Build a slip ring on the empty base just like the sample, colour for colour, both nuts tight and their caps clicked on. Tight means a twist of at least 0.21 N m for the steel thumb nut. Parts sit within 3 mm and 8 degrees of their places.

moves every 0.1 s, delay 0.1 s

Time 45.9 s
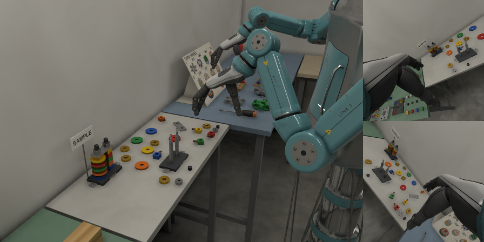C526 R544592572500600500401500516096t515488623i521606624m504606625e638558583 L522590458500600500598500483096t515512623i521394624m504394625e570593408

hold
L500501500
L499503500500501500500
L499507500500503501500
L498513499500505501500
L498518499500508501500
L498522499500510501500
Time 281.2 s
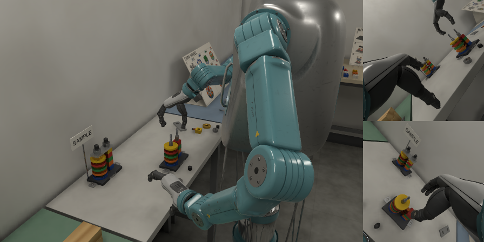C526 R490633525499600500403499523062t515508625i522585626m504585625e555596580 L482654446459577549549564441096t515512623i521394624m504394625e539580368

R522502542500494500500t500503500i499498500m500499500
R523504543500494500500t500501500i500499500
R524506543500494499500t500502500i500499500m500498500
R523508542500493499500t500503500i500498500m500498500
R520511541500493500500t500501500i500500499m500499500
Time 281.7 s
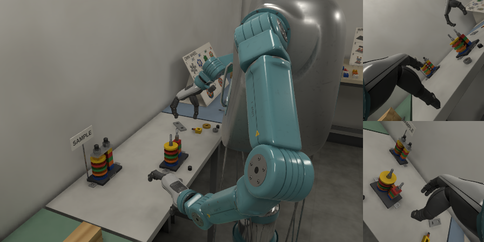C526 R500634545500600500401500514060t516510625i521584626m504585625e573583600 L482654446459577549549564441096t515512623i521394624m504394625e539580368

R519513541500493500500t500503500i500498500m500498500
R519514541500493500500t499500500i500499500m500499500
R519514541500492500500
R519515541500492500500
R520515541500492500500
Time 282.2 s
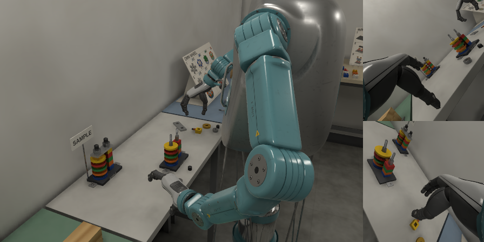C526 R512641568500600500400500499056t515512625i521582625m504582625e589564611 L482654446459577549549564441096t515512623i521394624m504394625e539580368

R520515541500492500500t500504500i500497500m500498500
R521515540500493500500t500501500i500498500
R520517537500493500500t500502500i500498500
R518519534500493500500t500500499i500501500
R514523527500495500500i500501500
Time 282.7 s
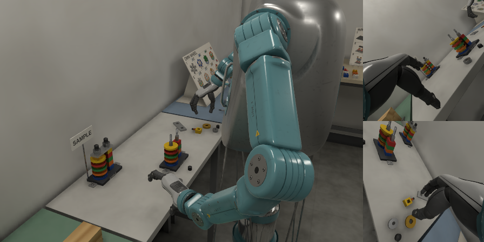C526 R523649589500600501401500485052t515513625i521580625m504581625e596552614 L482654446459577549549564441096t515512623i521394624m504394625e539580368

R509525519500496500500
R505525511
R502521507500499500500
R501516503t500500501
R500511500
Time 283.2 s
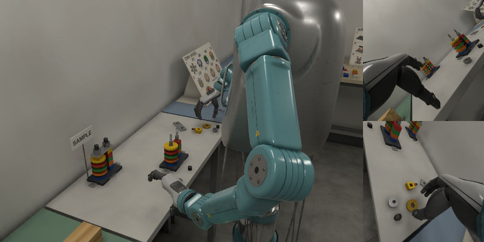C526 R527661599500600500402500479052t515513624i521581625m504581625e594557613 L482654446459577549549564441096t515512623i521394624m504394625e539580368

R500506500
hold
hold
hold
R500501499
R500504499
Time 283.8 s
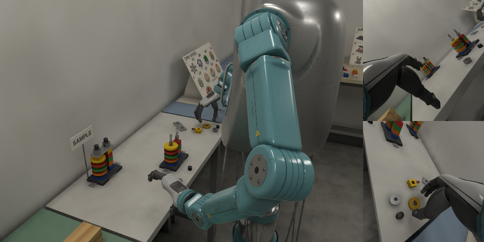C526 R527664599500600500402500479052t515513625i521581625m504581625e593559612 L482654446459577549549564441096t515512623i521394624m504394625e539580368

R499506499
R499506499
R499505499
R500505499
R500505499
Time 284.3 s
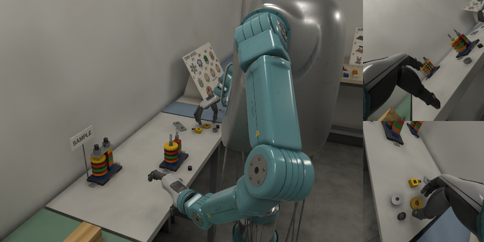C526 R527667598500600500402500479052t515513625i521581625m504581625e593561612 L482654446459577549549564441096t515512623i521394624m504394625e539580368

R500506499
R499506500
R499506500
R500505500
R500504500
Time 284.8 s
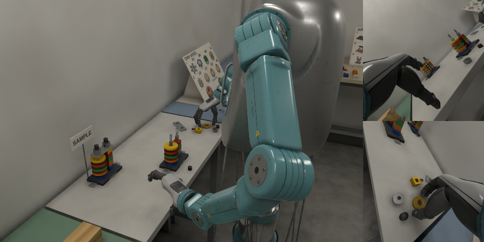C526 R527670598500600500402500479052t515513625i521581625m504581625e592564611 L482654446459577549549564441096t515512623i521394624m504394625e539580368

hold
R499501499
R499501499
R500501500
R500501500
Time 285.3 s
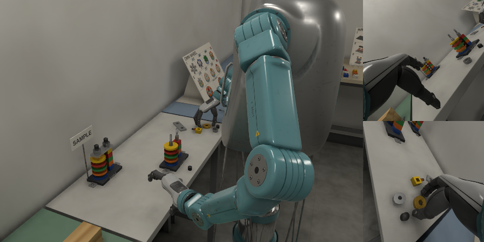C526 R527671598500600500402500479052t515513625i521581625m504581625e592565610 L482654446459577549549564441096t515512623i521394624m504394625e539580368

R500501500
hold
R500502500
hold
R500500500t500500499
Ri500499500
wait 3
Rt500500501
Rt500503501i500497500m500497500
Rt500505500i500495500m500495500
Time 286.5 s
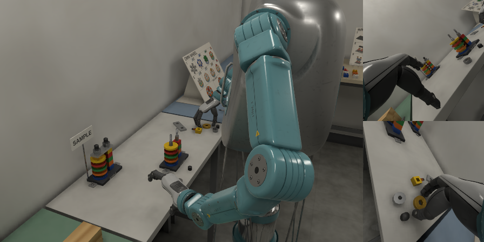C526 R527671598500600500402500479052t515513624i521580625m504580625e592565610 L482654446459577549549564441096t515512623i521394624m504394625e539580368

Rt500505500i500495500m500495500
Rt500505500i500495500m500495500
Rt500504500i500495500m500495500
Rt500504500i500494500m500495500
Rt500504500i500494500m500495500
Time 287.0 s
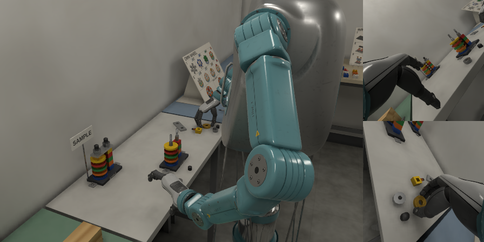C526 R527671598500600500402500479039t515519625i521573626m504573625e592565610 L482654446459577549549564441096t515512623i521394624m504394625e539580368

Rt500499500i500494500m500495500
Rt500502500i500498500m500499500
Rt500507499i500497499m500499499
Rt501511498i500497499
hold
Rt500510498i500494499m500496499
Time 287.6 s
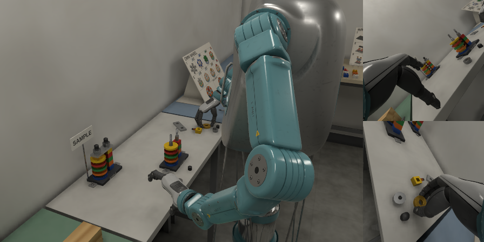C526 R527671598500600500402500479034t515521624i521569626m504570625e592565610 L482654446459577549549564441096t515512623i521394624m504394625e539580368

Rt500509499
hold
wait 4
R500500499
R500498499
R500495500
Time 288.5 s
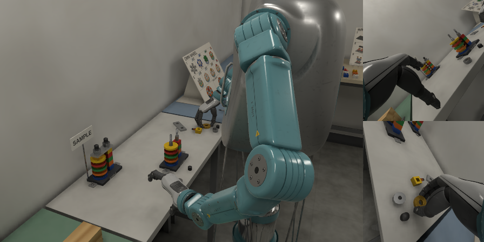C526 R527671598500600500402500479033t515521625i522568626m504570625e592565610 L482654446459577549549564441096t515512623i521394624m504394625e539580368

R500491500
R500487499
R500483498
R498480498499501500500
R496479494
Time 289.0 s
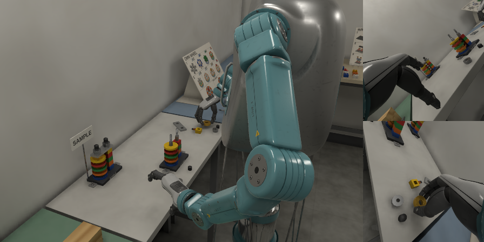C526 R527667598500600500402500479033t515521625i522568626m504570625e593561612 L482654446459577549549564441096t515512623i521394624m504394625e539580368

R494479487500502500500
R490480479500504500500
R487483473500505500500
R483484470500505500500t502509498
R482482469500505500500
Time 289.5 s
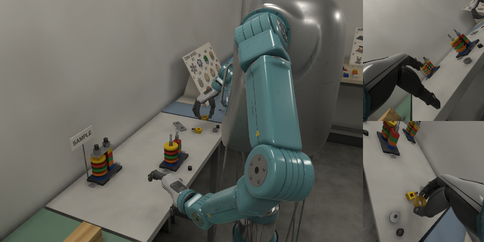C526 R522656589500600500401500484033t515521625i522568626m504570625e595558612 L482654446459577549549564441096t515512623i521394624m504394625e539580368

R481482469500505500500
R482483468500505500500
R483484467500505500500
R483483467500505501500
R483483467500505501500
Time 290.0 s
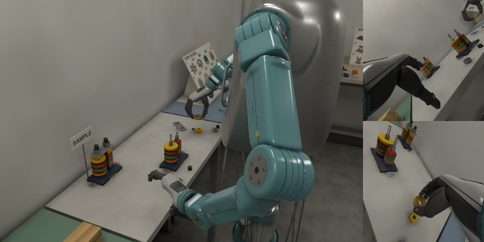C526 R513647573501600500400501493033t516521624i522569626m504570625e592565610 L482654446459577549549564441096t515512623i521394624m504394625e539580368

R483483467500505500500
R482483467500505500500e478524488
R483484467500505500500
R483485466500504500500
R482487465500504500500t499509498i499494498
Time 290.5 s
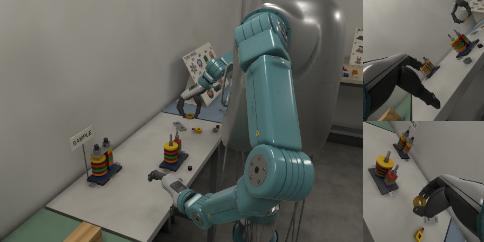C526 R504638555500600500400500503033t516521624i522569626m504570625e582578604 L482654446459577549549564441096t515512623i521394624m504394625e539580368

R481489465500504500500
R482493466500504500500
R484496466500504500500
R486499467500503500500
R488500469500503500500e477514474
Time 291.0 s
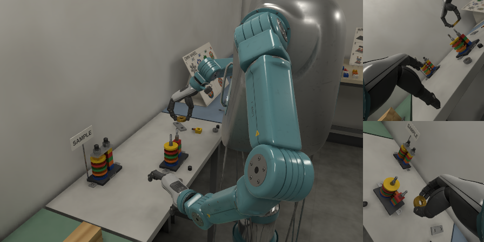C526 R495633537500600500401500510033t515521624i521568625m504570625e568592590 L482654446459577549549564441096t515512623i521394624m504394625e539580368

R489500472
R489500475500502500500
R490501478500502500500
R492501480
R493500482500501501500
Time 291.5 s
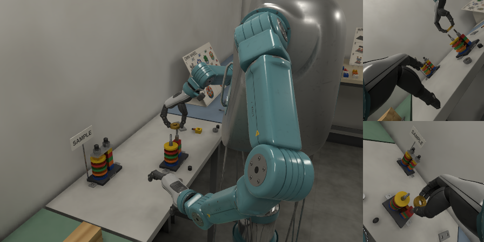C526 R489634523501600500401501515033t515521624i521568625m504570625e558598577 L482654446459577549549564441096t515512623i521394624m504394625e539580368

R494500485
R495500489500501500500
R497501492
R499503495499501500500
R500503498
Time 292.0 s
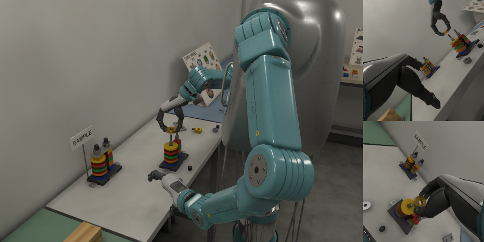C526 R486634516500600500401500516033t515521624i521568625m504570625e554600570 L482654446459577549549564441096t515512623i521394624m504394625e539580368

hold
hold
R499500500501500500500
R499501499
R498501498502500500500
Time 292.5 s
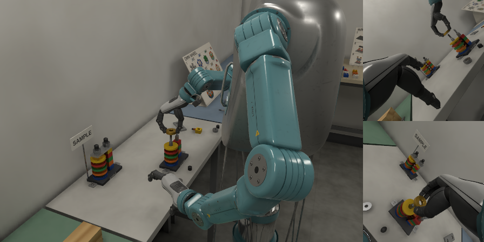C526 R486635515500600500401500517033t515521624i521568625m504570625e554601569 L482654446459577549549564441096t515512623i521394624m504394625e539580368

R498502498503500500500
R498504499503500500500
R499505500
R500506500
R500506500
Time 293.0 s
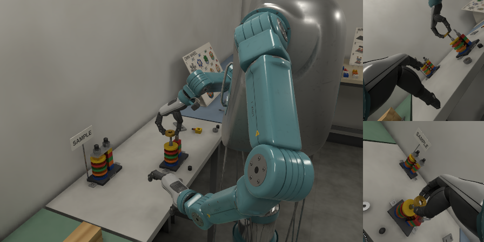C526 R485637515500600504401500517033t515521624i521568625m504570625e553601567 L482654446459577549549564441096t515512623i521394624m504394625e539580368

R500506501t502509499
R500505501
R501506501e499500503
R501506500
R500505500
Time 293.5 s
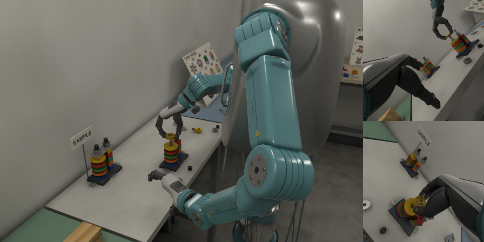C526 R485640515500600504401500517033t516521625i521568625m504569625e553601568 L482654446459577549549564441096t515512623i521394624m504394625e539580368

R500505499
R500505499
R500505499t500509498i500495499
R500505499
R500505500
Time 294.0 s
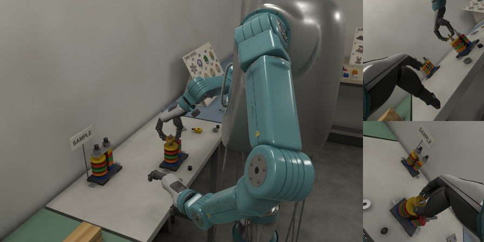C526 R485643515500600504401500517033t516521625i521568625m504569625e554601568 L482654446459577549549564441096t515512623i521394624m504394625e539580368

R500504501
R500505501
R500505501
R500506500
R500506500
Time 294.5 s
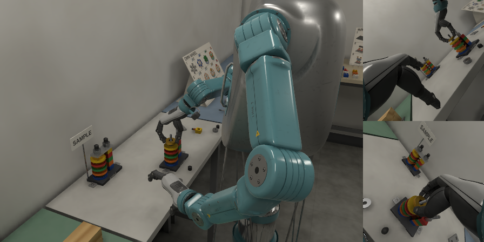C526 R485646515500600504401500517033t516521624i521568625m504569625e554602568 L482654446459577549549564441096t515512623i521394624m504394625e539580368

R500505500
R501504500
R501503500
hold
hold
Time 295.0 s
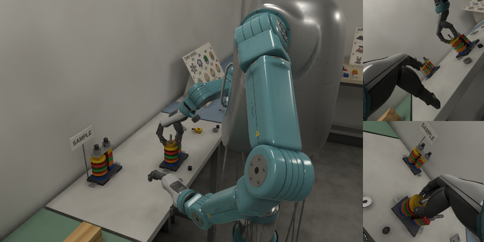C526 R486648515500600504401499517033t516521624i521568625m504569625e555602567 L482654446459577549549564441096t515512623i521394624m504394625e539580368

hold
Rt500505500i500498500m500498500
Rt500499500i500499500m500499500
Ri500501500m500501500
Rt500498500i500502500m500502500
Rt500498500i500502500m500503500
Rt500497500i500503500m500503500
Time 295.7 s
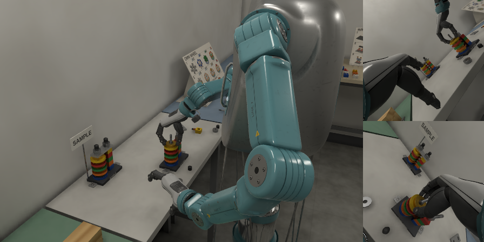C526 R486648515500600504401499517036t516519624i522570626m504571626e555602567 L482654446459577549549564441096t515512623i521394624m504394625e539580368

Rt500495500i500508500m500507500
Rt500497500
Rt500499500
hold
hold
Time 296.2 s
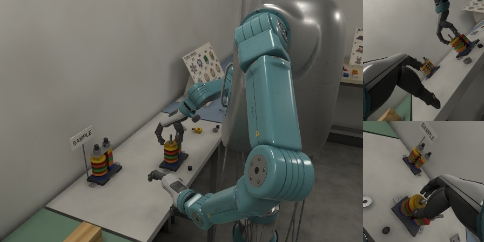C526 R486648515500600504401499517049t515515624i522578626m504579626e555602567 L482654446459577549549564441096t515512623i521394624m504394625e539580368

hold
R499495500
R499488501
R500478501
R501473502
R503470507500504500500e494495504
R505472513500508500500
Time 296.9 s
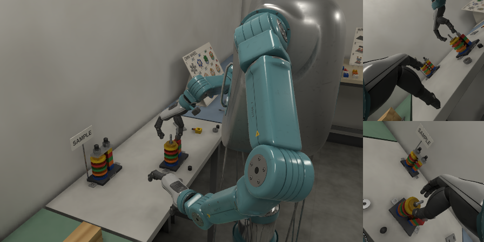C526 R486640516500600503401499517048t515515624i522578626m504579626e554601568 L482654446459577549549564441096t515512623i521394624m504394625e539580368

R508483521499513500500
R511494528499517500500
R513499530499519500500
R513500529499519500500
R513501530500519500500e514501508
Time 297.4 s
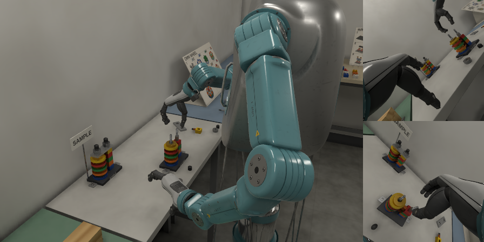C526 R490632527500600501409500540048t515515624i522578626m504579626e558601571 L482654446459577549549564441096t515512623i521394624m504394625e539580368

R512502530500519500500i500499500m500499500
R512503530500519500500
R511505529499519500500t500501500
R512507528500519500500
R512508527500519500500i500499500m500499500
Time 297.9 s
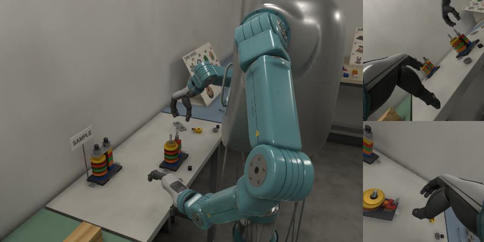C526 R497633543500600500428500569048t515515624i522578626m504578626e566602575 L482654446459577549549564441096t515512623i521394624m504394625e539580368

R512509527500519500500t500501500e511500503
R511511526500519500500
R511512526501519499500t500501500
R511512525501519500500i500499500m500499500
R511512525501519500500t500504499i500496499m500498499
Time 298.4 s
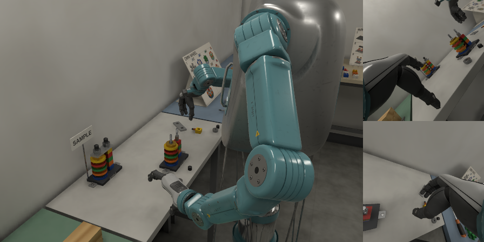C526 R502638557500600499456501590046t515516624i521577626m504577626e573602576 L482654446459577549549564441096t515512623i521394624m504394625e539580368

R512512526500519500500t500502500i500498500
R512512526500518500500t500504500i500497500m500498500
R512511525500518500500t500499500i500501500m500501500e507499501
R511511525501519500500t499500500m500500501
R510511525501519500500i500501500
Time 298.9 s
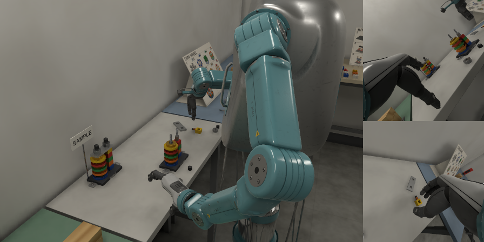C526 R509645570500600499488501599040t516520624i521574625m504575625e578603575 L482654446459577549549564441096t515512623i521394624m504394625e539580368

R510512523500519500500m500499500
R509514522500518500500
R508520519500516500500
R507525515500513500500
R505525510500509500500
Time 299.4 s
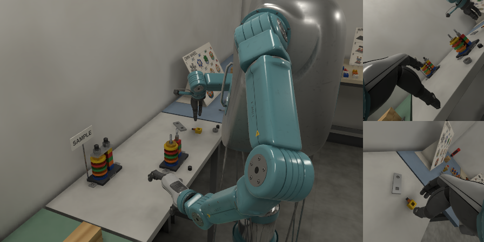C526 R513652582500600499521501598041t515519624i521575625m504575625e579604573 L482654446459577549549564441096t515512623i521394624m504394625e539580368

R503522506501506500500e497502497
R501516504501504500500
R500510503500503500500
R500505501
hold
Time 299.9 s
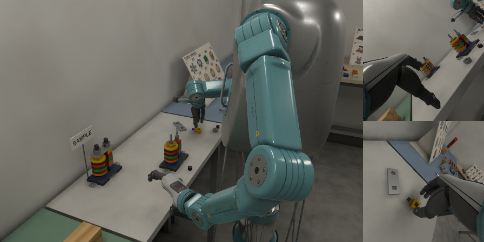C526 R515662586500600500533500595041t515519624i521575625m504574625e578605571 L482654446459577549549564441096t515512623i521394624m504394625e539580368

hold
hold
R500503500
R501506500
R502509499
R502511498
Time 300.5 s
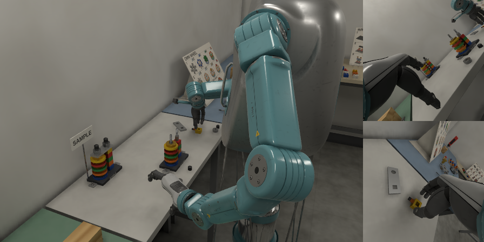C526 R515664586500600499533500594041t515519624i521575625m504574625e578605570 L482654446459577549549564441096t515512623i521394624m504394625e539580368

R501511499
R501510500
R501508500
R500507500
R500504500
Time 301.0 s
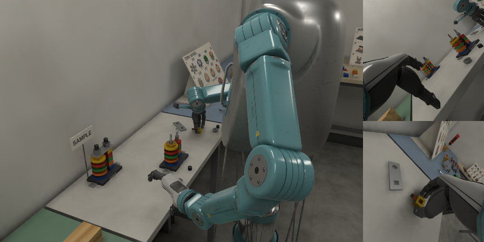C526 R516669585500600499533500594041t515519624i521575625m504574625e578606569 L482654446459577549549564441096t515512623i521394624m504394625e539580368

hold
hold
R500501500
hold
hold
hold
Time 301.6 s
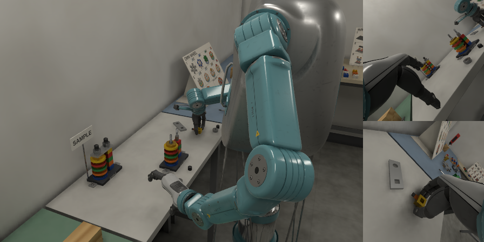C526 R516671585500600499533500594041t515519624i521575625m504574625e578606568 L482654446459577549549564441096t515512623i521394624m504394625e539580368

Rt500505500i500495500m500495500
hold
Ri500495500m500495500
Rt500504500i500495500m500495500
Ri500495500m500495500
Rt500504500i500495500m500495500
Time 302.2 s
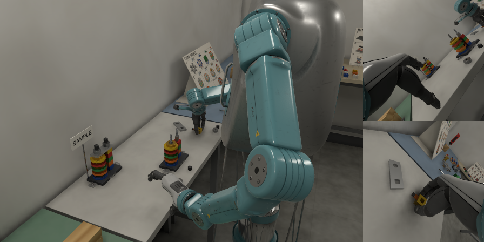C526 R516671585500600499533500594028t515525624i521568625m504567625e578606568 L482654446459577549549564441096t515512623i521394624m504394625e539580368

Rt500504500i500495500m500495500
Rt500499500i500497500m500497500
Rt500504499m500499499
Rt501509498i499496499m500499499
Rt501512497i499495498m500498499
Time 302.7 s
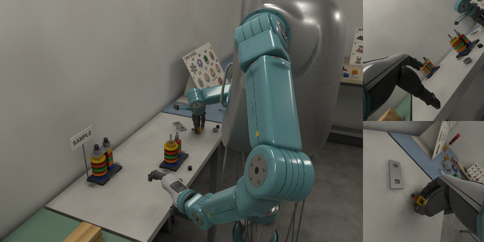C526 R516671585500600499533500594024t515526624i521564626m504564625e578606568 L482654446459577549549564441096t515512623i521394624m504394625e539580368

Rm500497499
Rt501511498i500493498m500495499
hold
hold
hold
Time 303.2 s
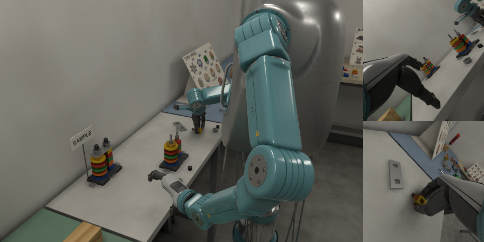C526 R516671585500600499533500594022t515527624i521564625m504564626e578606568 L482654446459577549549564441096t515512623i521394624m504394625e539580368

hold
R500496500
R500492499
R500486499
R499482497501498500500
R496481493501493500500
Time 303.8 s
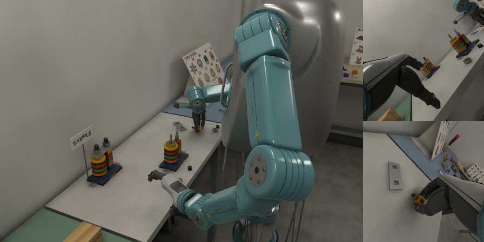C526 R516668585500600499533501594022t515527625i521564625m504564626e579606569 L482654446459577549549564441096t515512623i521394624m504394625e539580368

R493482489500489500500
R491484485500485500500e501496508
R491485482500483500500
R491485480500482500500
R491485478500481500500
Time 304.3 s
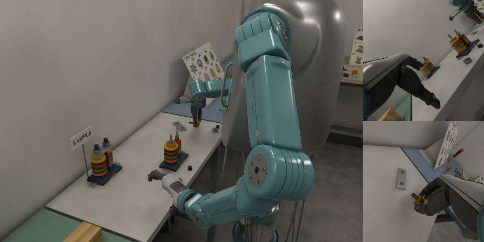C526 R512658579500600501512499599022t515527625i521564625m504564626e580604572 L482654446459577549549564441096t515512623i521394624m504394625e539580368

R491485479500481500500
R492484480500481499500
R492484480500481499500
R491485480500481500500
R491486481500482500500e495496509
